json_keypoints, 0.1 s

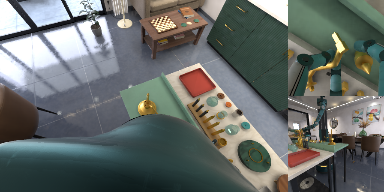R 231 -319 803, 11 4 -99, -72 -69 -11, 24, tips 0 -9 152, 38 22 152, -7 4 153. Base. Camera 91 18 1700, 44 13 -89, 28 -96 0
{"arm": {"points": [218.2, -324.2, 922.6, 246.8, -304.0, 805.7, 215.0, -334.2, 801.0], "thumb": [0.0, -8.9, 152.5], "index": [38.2, 22.0, 152.4], "middle": [-7.1, 4.1, 153.4]}, "base": [0.0, 0.0, 0.000]}

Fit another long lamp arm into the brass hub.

{"arm": {"points": [211.1, -327.1, 924.7, 244.3, -305.9, 809.5, 214.9, -333.0, 803.2], "thumb": [0.0, -4.9, 151.4], "index": [38.9, 22.3, 152.4], "middle": [-5.3, 2.8, 152.5]}}
